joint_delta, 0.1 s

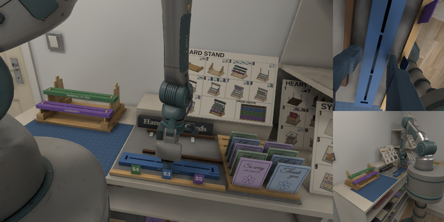R joints 58 47 125 -13 12 -114, 237 -347 40, -8 3 -100, -93 36 8, 54. Torso joints 359. Base. Camera -216 -193 478, 86 -25 -45, -24 -97 8

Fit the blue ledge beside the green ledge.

R500515493492492508500 B500500500
